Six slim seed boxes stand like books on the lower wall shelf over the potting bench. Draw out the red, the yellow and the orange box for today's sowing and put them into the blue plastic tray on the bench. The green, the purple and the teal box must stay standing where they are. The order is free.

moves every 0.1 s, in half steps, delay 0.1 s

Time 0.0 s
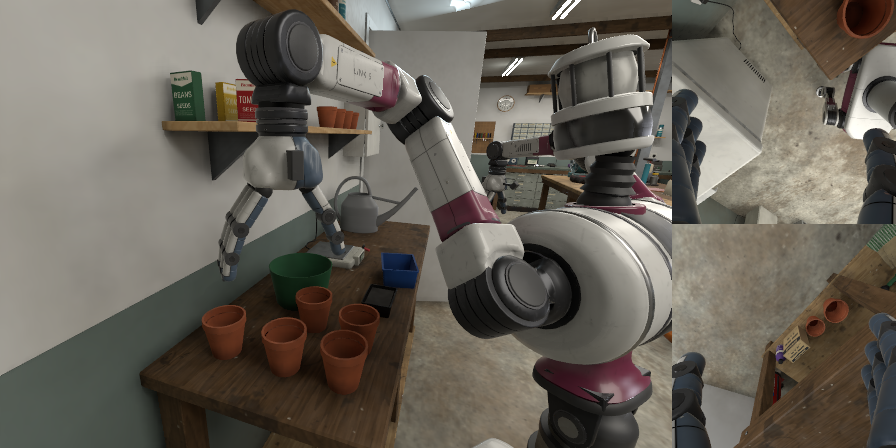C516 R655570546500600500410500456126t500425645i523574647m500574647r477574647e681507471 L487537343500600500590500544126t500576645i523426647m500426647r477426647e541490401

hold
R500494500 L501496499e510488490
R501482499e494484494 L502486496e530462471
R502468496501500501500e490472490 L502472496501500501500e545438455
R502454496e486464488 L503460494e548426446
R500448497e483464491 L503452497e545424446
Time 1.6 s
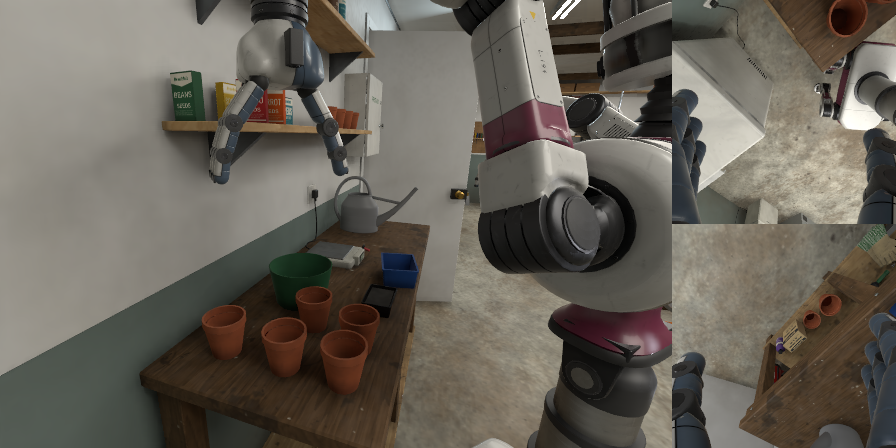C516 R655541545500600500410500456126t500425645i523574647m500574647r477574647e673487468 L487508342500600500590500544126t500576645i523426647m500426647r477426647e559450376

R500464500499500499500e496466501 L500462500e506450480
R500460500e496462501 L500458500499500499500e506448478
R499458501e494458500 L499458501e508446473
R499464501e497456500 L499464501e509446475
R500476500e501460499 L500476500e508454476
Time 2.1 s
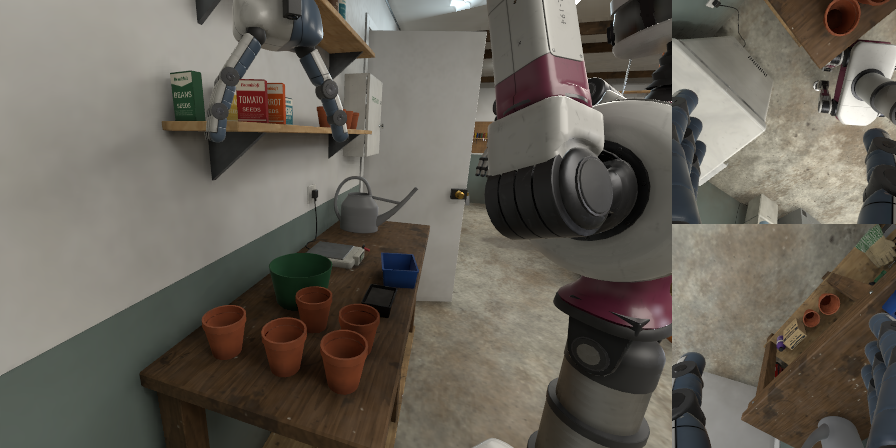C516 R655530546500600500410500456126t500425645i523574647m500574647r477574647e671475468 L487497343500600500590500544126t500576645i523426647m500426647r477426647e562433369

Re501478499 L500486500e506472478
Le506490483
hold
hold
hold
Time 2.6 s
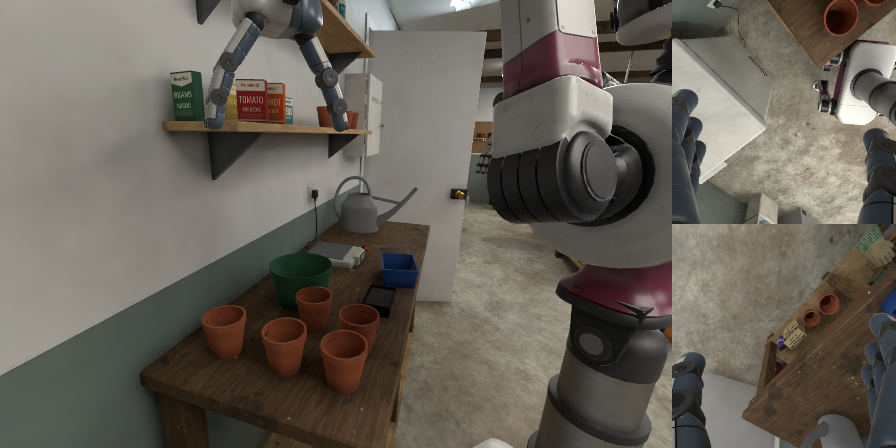C516 R655529546500600500410500456126t500425645i523574647m500574647r477574647e671473468 L487495343500600500590500544126t500576645i523426647m500426647r477426647e563430366

L498496510504502502500t500497500i500503500m500503500r500503500e498504516
R500498500 L495490524507502502500t500495500i500505500m500505500r500505500e495510530
L487484545511504503500t500495500i500505500m500505500r500505500e489516541
L480476563515506505500t500496501i500501500m500501500r500501500e486520546
L475470579520508506500t500489503i500505502m500505502r500505502e488518539
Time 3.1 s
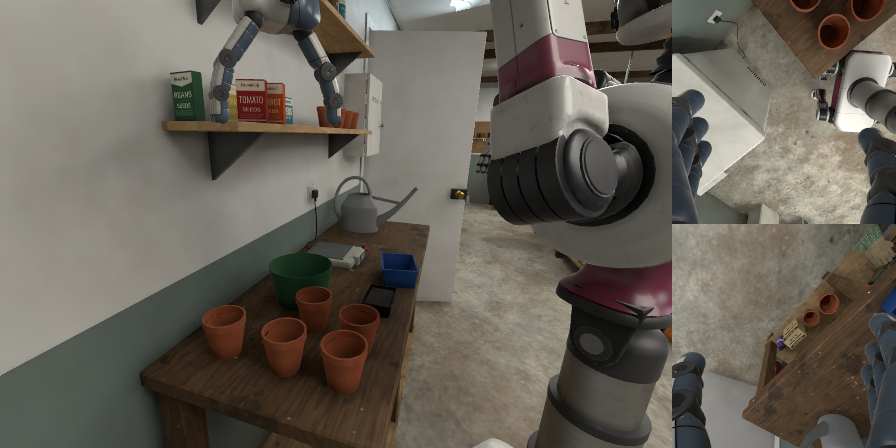C516 R655528546500600500410500456126t500425645i523574647m500574647r477574647e671472468 L485492350498600506591499542122t500571645i523431647m500431647r477431647e561432371

L472468590522508506500t500498501i500502501m500502501r500502501e491510520
L472466595524508508500t500493502i500505501m500505501r500505501e494502503
L472464595525508506500t500489502i500506501m500506501r500506501e493498496
L472464595525508506500t500490502e490498495
L470466597525510506500t500506497i500496498m500496498r500496498e486500497
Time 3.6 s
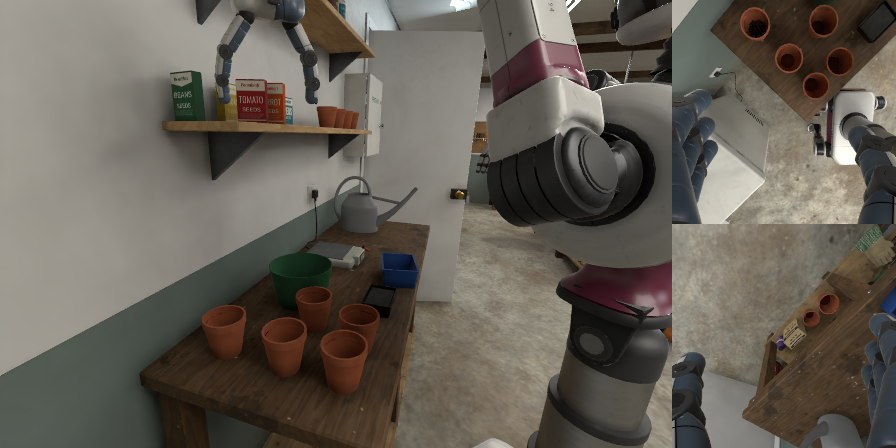C516 R655528546500600500410500456126t500425645i523574647m500574647r477574647e671472468 L478484373494597525594497534107t500561648i523437648m500437648r477437648e559434377

L470466597527510508500i500494498m500494498r500494498e483500497
L470464597527508508500e483500497
L472464595527508508500t500506498e479500498
L470464597527508508500e476502498
L470466597527508508500e473504501
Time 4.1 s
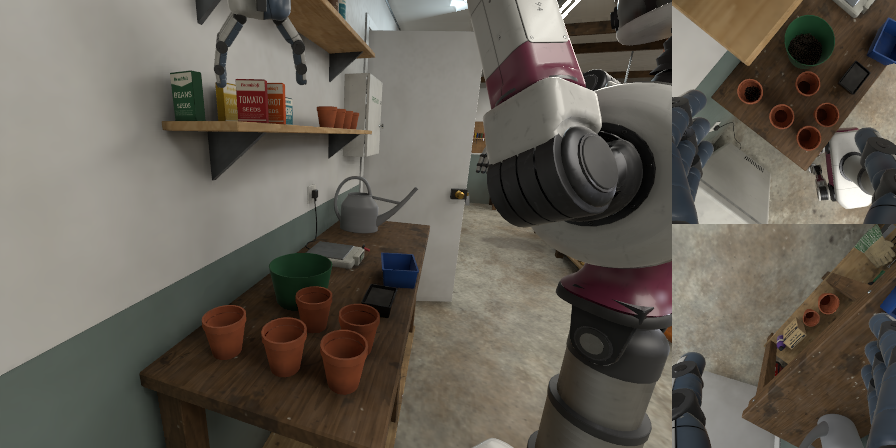C516 R655528546500600500410500456126t500425645i523574647m500574647r477574647e671472468 L470474399490589546597497526119t500569645i523432647m500432647r477432647e554435377

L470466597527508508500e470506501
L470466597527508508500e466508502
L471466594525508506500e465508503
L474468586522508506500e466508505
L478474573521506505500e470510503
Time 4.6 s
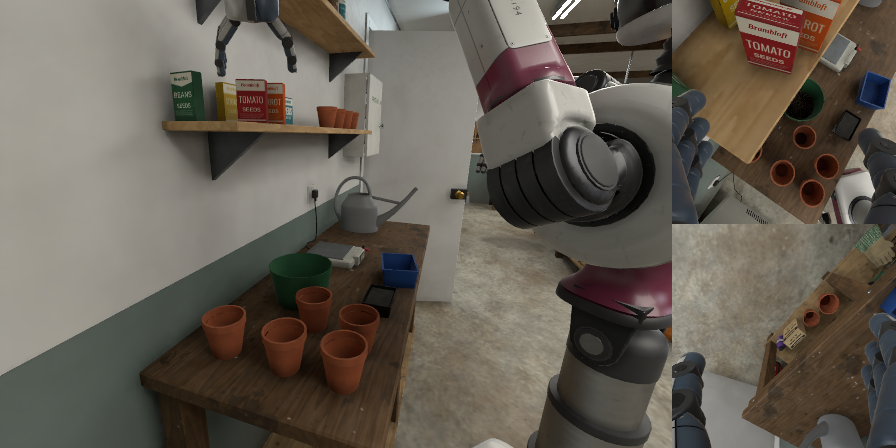C516 R655528546500600500410500456126t500425645i523574647m500574647r477574647e671472468 L461465426490575565599499517121t500570645i523432647m500432647r477432647e544437378

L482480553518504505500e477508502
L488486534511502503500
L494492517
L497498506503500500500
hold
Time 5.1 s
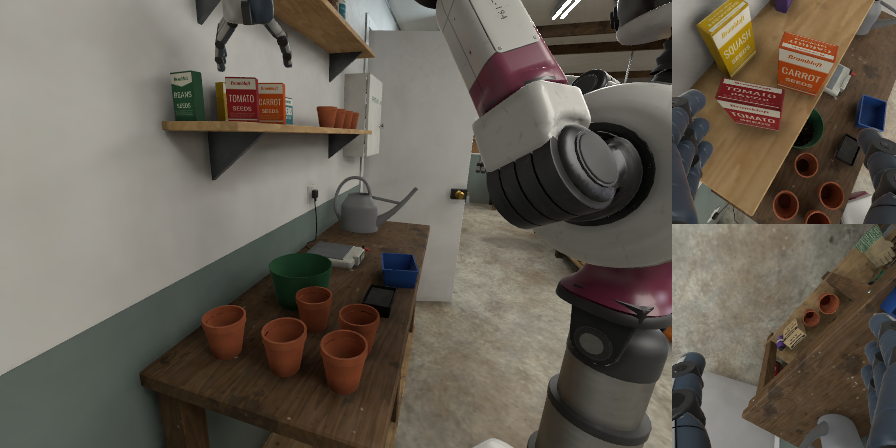C516 R655528546500600500410500456126t500425645i523574647m500574647r477574647e671472468 L458461435490570571599500514121t500570645i523432647m500432647r477432647e540439378

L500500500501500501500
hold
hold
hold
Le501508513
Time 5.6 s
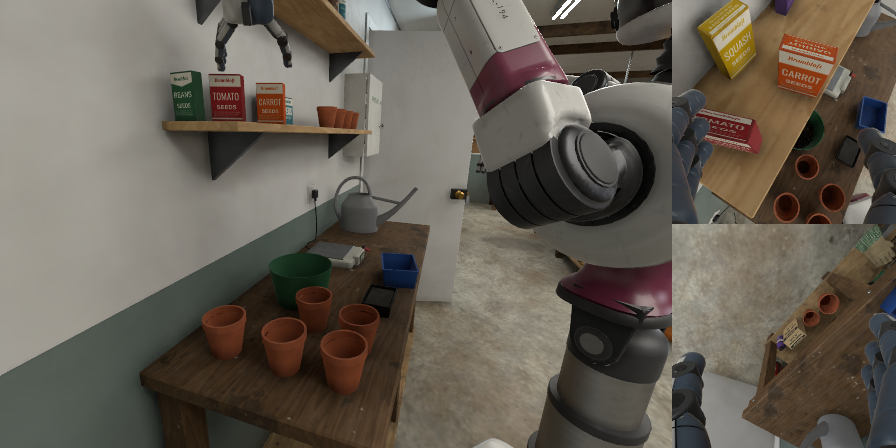C516 R655528546500600500410500456126t500425645i523574647m500574647r477574647e671472468 L458461435489569571599500514121t500570645i523432647m500432647r477432647e541439378

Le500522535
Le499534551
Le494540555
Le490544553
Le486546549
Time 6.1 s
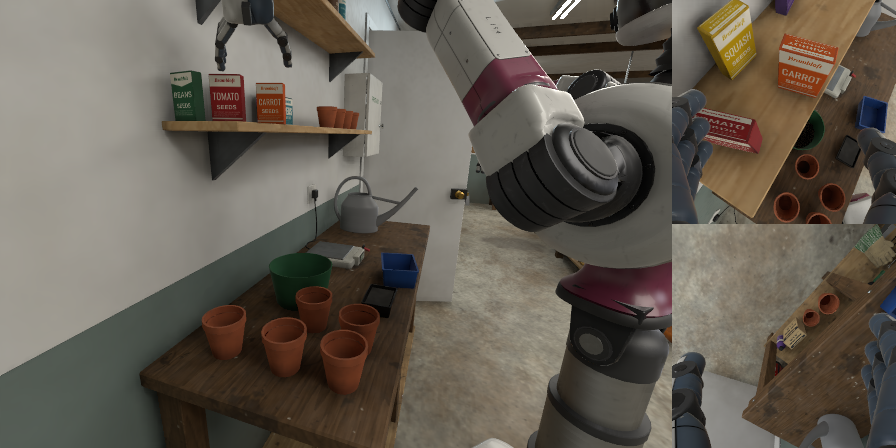C516 R655528546500600500410500456126t500425645i523574647m500574647r477574647e671473468 L458461435489569571599500515121t500570645i523432647m500432647r477432647e540445387

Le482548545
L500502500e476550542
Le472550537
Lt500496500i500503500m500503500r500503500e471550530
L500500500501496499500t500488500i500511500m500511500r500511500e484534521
